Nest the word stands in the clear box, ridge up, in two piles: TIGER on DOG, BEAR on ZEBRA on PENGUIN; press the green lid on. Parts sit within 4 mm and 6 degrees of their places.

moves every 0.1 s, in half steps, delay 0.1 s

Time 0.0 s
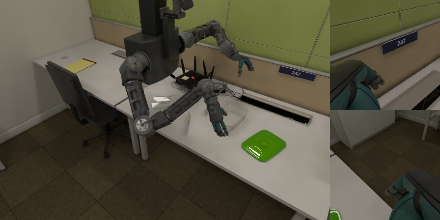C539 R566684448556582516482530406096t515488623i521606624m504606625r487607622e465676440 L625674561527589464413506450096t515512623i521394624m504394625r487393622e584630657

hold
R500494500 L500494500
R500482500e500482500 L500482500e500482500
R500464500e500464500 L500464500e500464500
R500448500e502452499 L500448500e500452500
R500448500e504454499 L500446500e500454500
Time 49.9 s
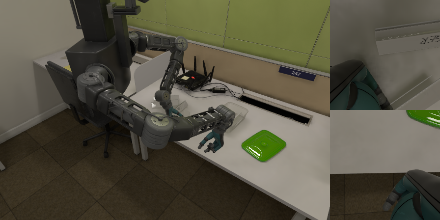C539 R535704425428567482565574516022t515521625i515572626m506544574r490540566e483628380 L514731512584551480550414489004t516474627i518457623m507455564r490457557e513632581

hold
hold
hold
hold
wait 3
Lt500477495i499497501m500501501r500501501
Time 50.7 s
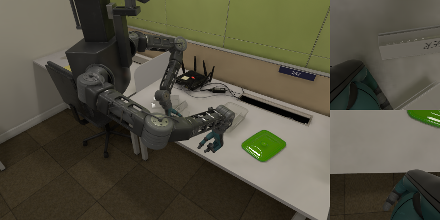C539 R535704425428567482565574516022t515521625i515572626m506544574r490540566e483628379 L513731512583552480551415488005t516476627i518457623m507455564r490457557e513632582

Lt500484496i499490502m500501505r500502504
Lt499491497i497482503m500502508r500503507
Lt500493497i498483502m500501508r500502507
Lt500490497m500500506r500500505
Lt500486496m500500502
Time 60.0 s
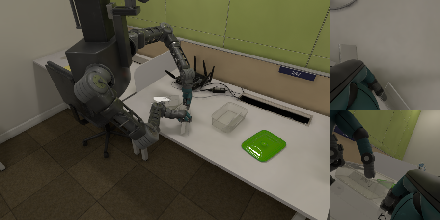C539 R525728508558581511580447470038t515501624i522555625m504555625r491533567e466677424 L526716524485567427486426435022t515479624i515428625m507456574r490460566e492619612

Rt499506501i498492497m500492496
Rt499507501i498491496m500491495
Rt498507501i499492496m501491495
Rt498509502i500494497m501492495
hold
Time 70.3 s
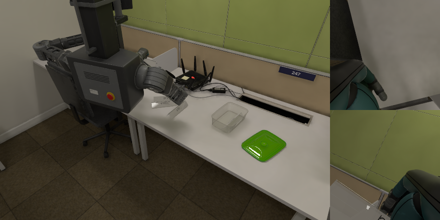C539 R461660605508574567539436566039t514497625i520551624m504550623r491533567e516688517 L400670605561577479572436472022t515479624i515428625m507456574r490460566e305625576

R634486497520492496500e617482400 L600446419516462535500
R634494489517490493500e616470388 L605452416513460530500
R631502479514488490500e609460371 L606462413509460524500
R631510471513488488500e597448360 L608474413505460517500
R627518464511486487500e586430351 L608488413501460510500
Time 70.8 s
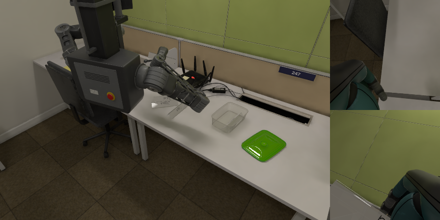C539 R494658602506563577529425559039t514497625i520551624m504550623r491533567e543680488 L425660585543590506590457494022t515479624i515428625m507456574r490460566e342606598

R625526456508484485500e572416346 L606506413495460505500
R621530451506482484500e555404349 L604524414494462500500
R614534447502482485500e536400365 L598540422493464496500
R597534447500482485500e520404388 L585548432493470491500e605516503
R584536451499482488500e508416412 L573550442495474491500
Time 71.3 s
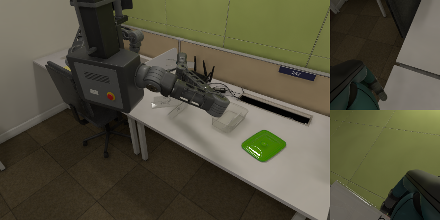C539 R522665590502559581510420559039t514497625i520551624m504550623r491533567e555657453 L449666564539591515588458523022t515479624i515428625m507456574r490460566e377602601

R567532458497484490500 L560548454497478490500
R554528464496486493500 L546542464498484492500
R543522469498488492500 L537538471498488492500
R538524473498490492500 L534536474500488492500
R539524470496490495500 L534536474500488494500
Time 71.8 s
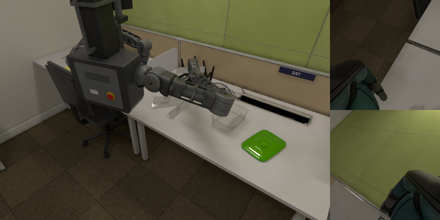C539 R536672581497561579496421561039t514497625i520551624m504550623r491533567e554649440 L461676555542588520580453536022t515479624i515428625m507456574r490460566e391606600

R544524466496490493500 L533540472500488494500
R549528461494490493500 L535544469502486493500
R549530459494488493500 L537548469502486491500
R550530457494486493500 L541550468504486491500
R561538443491482492500 L551568458507482488500
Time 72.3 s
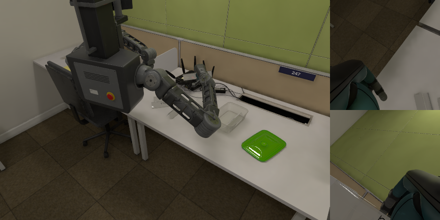C539 R547679571493565576486424563039t514497625i520551624m504550622r491533567e537675433 L470687547545585526573448545022t515479624i515428625m507456574r490460566e403610597

R573550427488476489500 L560588449510478485500e580558469
R580558415485472490500 L568604439514476484500e586608465
R579558413483470490500e502498499 L568606439516474483500e578646459
R577556411481470491500e522478504 L565604442518476482500e566652448
R574556410479468491500 L558598448518478482500e551640438
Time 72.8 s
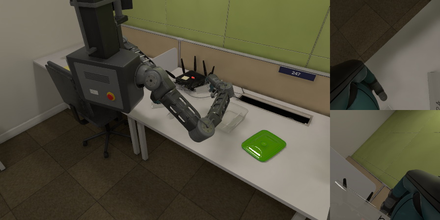C539 R565693550482574565465434566039t514497625i520551624m504550622r491533567e534678432 L487711534548575545555434552022t515479624i515428625m507456574r490460566e422636587

R572556409477468494500 L546580456516482485500e537612440
R572554409476468495500 L534558467513486488500e523582450
R566552412474468497500 L518532484e509546473
R561544416474470497500
R551534431479476498500
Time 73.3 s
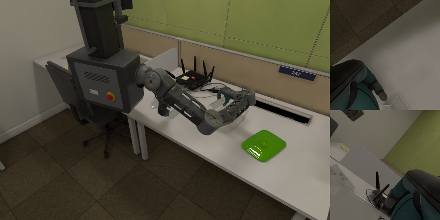C539 R581707527470585544445448565039t514497625i520551624m504550622r491533567e544668437 L494723527548567556544426551022t515479624i515428625m507456574r490460566e428654576

R537524448483482499500
R521514471489490499500
R509506489494496500500
R502502499
hold
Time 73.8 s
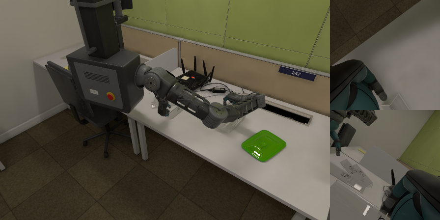C539 R586710519467588534439453564039t514497625i520551624m504550622r491533567e548664441 L494723528549567556544426551022t515479624i515428625m507456574r490460566e428654577

hold
R503526503501498504500
R504552505505494509500
R502572508
R500572506
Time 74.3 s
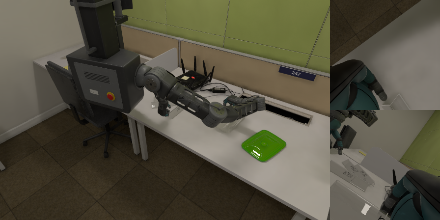C539 R587719520463586535440449561039t514497625i520551624m504550622r491533567e549668448 L494723528549567556544426551022t515479624i515428625m507456574r490460566e428654577

R499562502
R498544501
R500522500
hold
hold
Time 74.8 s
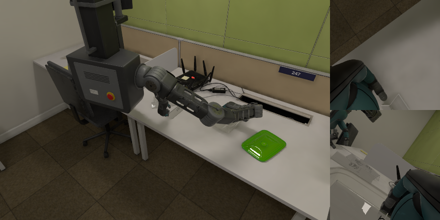C539 R586728520463586535440449561039t514497625i520551624m504550622r491533567e548672453 L494723528549567556544426551022t515479624i515428625m507456574r490460566e428654577

hold
hold
Rt502501500i500507501m500508502
Rt502500499i499506500m500508501
Rt503498499i499506500m500507500
Rt501498499i499507501m500507501
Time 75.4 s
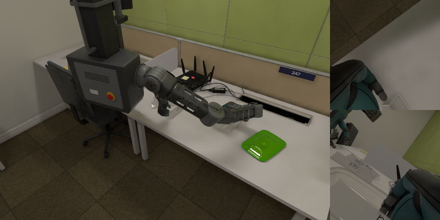C539 R586728520463586535440449561045t516497624i519557624m504558623r491533567e548672452 L494723528549567556544426551022t515479624i515428625m507456574r490460566e428654577

Rt499500500i500505501m500503501
Rt499502500i501502501m500501501
Rm500499501
Ri501499500
Ri501500500m500500501
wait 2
R501490498t499500501 L503516503e495522495
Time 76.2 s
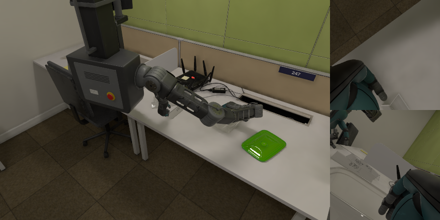C539 R586728520463586535440449561048t516498624i521561625m504561625r491533567e548672452 L494723528549567556544426551022t515479624i515428625m507456574r490460566e428654577

R503478497 L505532505500502500500e489542491
R508464491 L505540505e484554488
R511454488 L505534505500504500500e482550488
R515434485 L515520516e483544490
R514420484e506470471 L522506527e485534492
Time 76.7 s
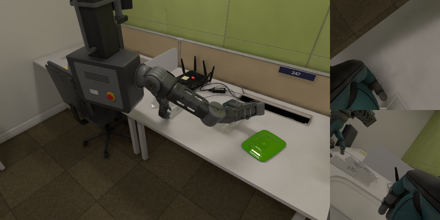C539 R588720519463586535440449562048t515498625i521561625m504561626r491533567e549667448 L495730529549567555545426550022t515479624i515428625m507456574r490460566e424665574

R494430487496500493500e494476450 L524490524e488524495
R465450495491502484500e477490434 L517480516e493516496
R440470503487502477500e465502427 L510472512e495512497
R416490512485504471500e452514426 L507462509e495512495
R394508522487504468500 L507452509e495512495
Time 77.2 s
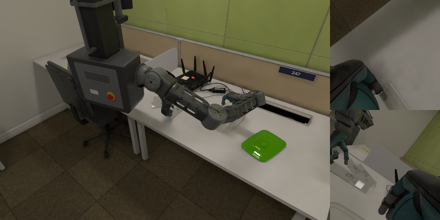C539 R582707517474592529435461565048t515498625i521561625m504560626r491533567e543665433 L500726534549567555545426550022t515479624i515428625m507456574r490460566e422669573

R378518525488502474500 L506448507e499502498
R374522526491502482500 L504456507
R376524525495500497500 L505472503
R381524526499500511500 L502488501
R382524523501498527500
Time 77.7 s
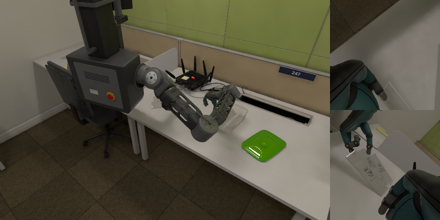C539 R553712523489597521431477569048t515498625i521561625m504560626r491533567e532669422 L501716536550567555545426550022t515479624i515428625m507456574r490460566e422669573

R384524523503496539500 L500500500
R392524523504494549500
R404524521502494551500
R424520518500496544500
R445514512501496533500e484534517
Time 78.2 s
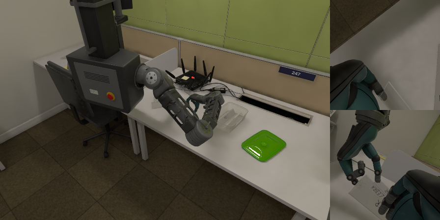C539 R525717528456587522442454567048t515498625i521561625m504560626r491533567e528677424 L502716536550567556545426550022t515479624i515428625m507456574r490460566e422669573

R471508506501498518500
Li500500501
hold
hold
Li500501500
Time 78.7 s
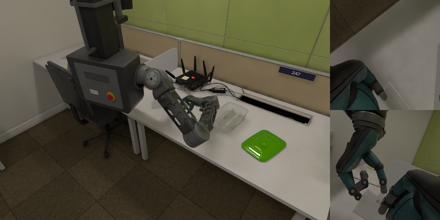C539 R519719530446581521446447566048t515498625i521561625m504560626r491533567e526680426 L502716536550567555545426550022t515479624i515427626m507456574r490460566e422669573

hold
R497500511 Li500502499
R495502533498498501500
R488506560499496502500
R484508582499496502500
R478516583
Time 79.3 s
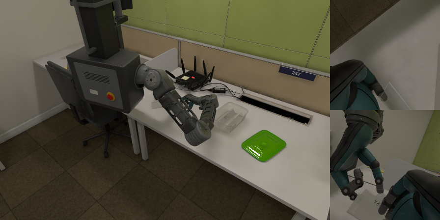C539 R517719537445581520446447565048t515498625i521561625m504560626r491533567e530683434 L502716536550567556545426550021t515479624i515429625m507456574r490460566e422669573

R474530570500498500500
R471540546e490534545 Li500499500
R472540527e483528528
R479530512
R489514505
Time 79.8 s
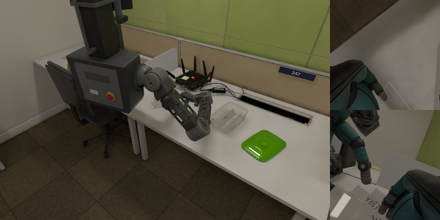C539 R511727551444581519445447565048t515498625i521561625m504561626r491533567e529690445 L501716536550567556545426550022t515479624i515428625m507456574r490460566e422669573

hold
R502500499
hold
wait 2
Rt500505500i500494500m500492498
hold
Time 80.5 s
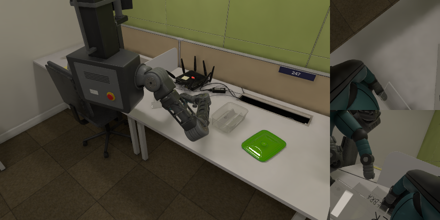C539 R510728551444581519445447565048t515498625i521561625m504561626r491533567e529690445 L501716536550567555545426550022t515479624i515428625m507456574r490460566e422669573

Ri500494500
Rt501503499i500495499m501495498
Rt501505499i500494498m501492497
Ri500491497m501491497 Li500501500
Rt500507500i500490496m500491497
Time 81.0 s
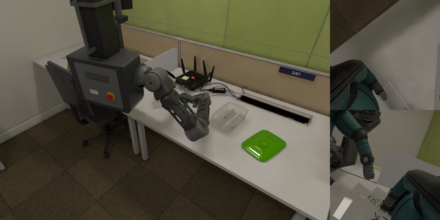C539 R510728551444581519445447565037t516501624i521554625m505553624r491533567e529690445 L501716536550567555545426550022t515479624i515427625m507456574r490460566e422669573

Rt498508500i499489495m500491496
Rt497510500m500491495
hold
hold
Rt500498501i499502501m500503500
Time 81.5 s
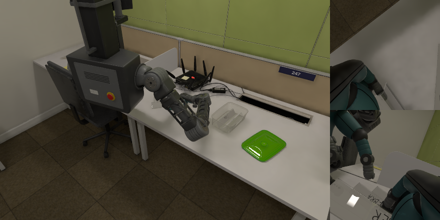C539 R510728551444581519445447565031t515504624i521551624m504550624r491533567e529690445 L501716536550567555545426550022t515479624i515428625m507456574r490460566e422669573

Rt501499501m501504500
Rt502488499i500506500m500508501
Rt503487498i500506500m500508501
Rt502487498i501506501m499507502
Rt499496499i501505501m499502501
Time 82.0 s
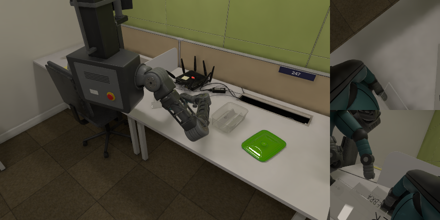C539 R510728551444581519445447565052t517492623i521557624m504559625r491533567e529690445 L501716536550567555545426550022t515479624i515428625m507456574r490460566e422669573

Rt498503500
Rt498507501i500501500m500499500
Rt499506501m501500500
Rt499505501
Rt500503501
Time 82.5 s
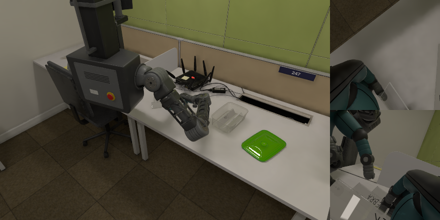C539 R510728551444581519445447565050t515495624i521561625m504560626r491533567e529690445 L501716536550567555545426550022t515479624i515428625m507456574r490460566e422669573

hold
hold
hold
R509492495
R518482491
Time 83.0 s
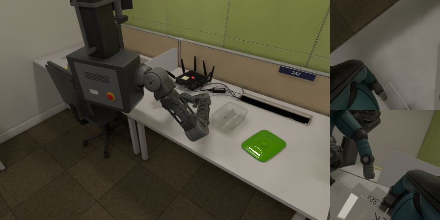C539 R510728551444581519445447565048t515497625i521561625m504561626r491533567e529690445 L501716536550567555545426550022t515479624i515428625m507456574r490460566e422669573

R528468488
R529462485
R525466470
R519474449
R513484430e490474443
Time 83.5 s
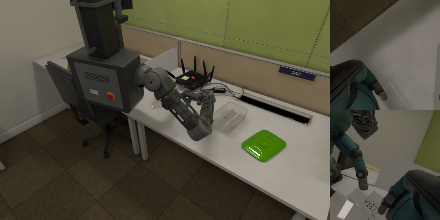C539 R517720544444581519445447565048t515497625i521561625m504561626r491533567e532684438 L502716536550567555545426550022t515479624i515428625m507456574r490460566e422669573

R510490424e481476441
R504496434
R503496451
R503498474
hold
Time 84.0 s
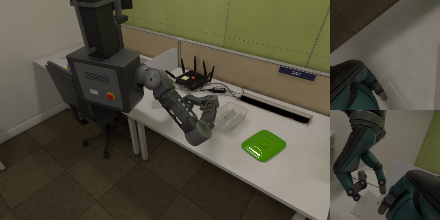C539 R519719530445581519445447565048t515497625i521561625m504561626r491533567e528679427 L501716536550567555545426550022t515479624i515428625m507456574r490460566e422669573

R500500500
hold
hold
R495502520500502500500
R492506544500504500500
R487510570500506500500
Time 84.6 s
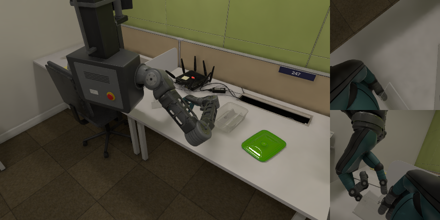C539 R518719532444581519446447565048t515497625i521561625m504561626r491533567e529680430 L502716535550567555545426550022t515479624i515428625m507456574r490460566e422669573

R484514582499508498500
R478526575501508498500e500536550
R475538557e489536541
R473542535
R476534519500502500500
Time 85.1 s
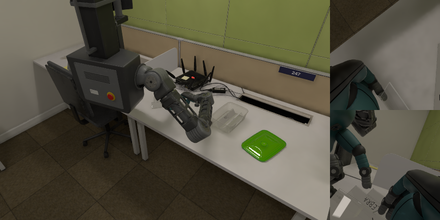C539 R513725549446581522448447567048t515497625i521561625m504561626r491533567e529688441 L501716536550567556545426550022t515479624i515428625m507456574r490460566e422669573

R486520508
R497508503
hold
hold
hold
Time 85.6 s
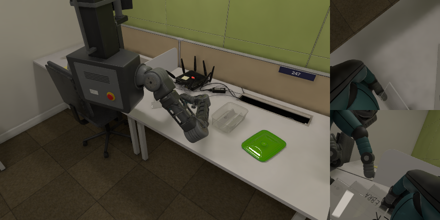C539 R511729551446581522449447568048t515497625i521561625m504561626r491533567e528689442 L501716536550567555545426550022t515479624i515428625m507456574r490460566e422669573

Li499500500
R502498499500498500500
R506496498498496501500
R506496498498496501500
Li500501500
hold
Li501501500
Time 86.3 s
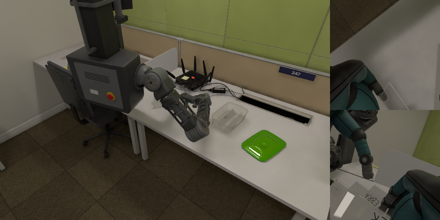C539 R512728551445581521448448567048t515497625i521561625m504561626r491533567e529689443 L502716536550567555545426550022t515479624i514427625m507456574r490460566e422669573

hold
Rt500505500i500494500m500494500
Rm500492498
Ri500492499
Rt500503500m500495498
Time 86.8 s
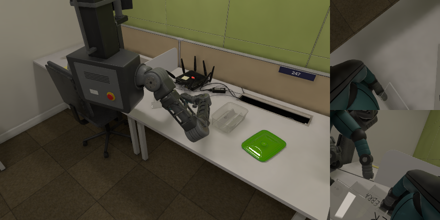C539 R511728551445581521448448567040t515500624i521555626m504555625r491533567e529689443 L501716536550567555545426550022t515479624i515428626m507456574r490460566e422669573

Rt500505499i499493497m500493497
Rt500506500i499492496m500492496
Rt499508500i498492496m501491495
Rt499510501i499490496m501491495
Rt497511501m501491495
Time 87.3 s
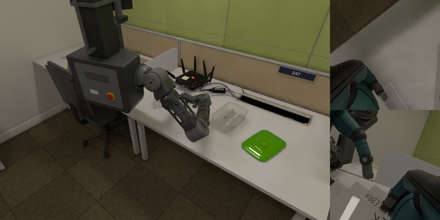C539 R511728551445581521448448567037t515500624i520553624m504552624r491533567e529689443 L501716536550567555545426550022t515479624i515428626m507456574r490460566e422669573

Ri500490496m500492495
hold
hold
L488504489
L476508474
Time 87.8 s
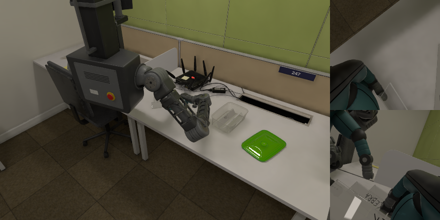C539 R511728551445581521448448567038t515498624i520551624m504551623r491533567e529689443 L501716535550567555544426550022t515479624i515428626m507456574r490460566e422669573

L460504455
L451494443
L447482440
R500496500502500499500 L451476443
R498474499509500493500 L460476455
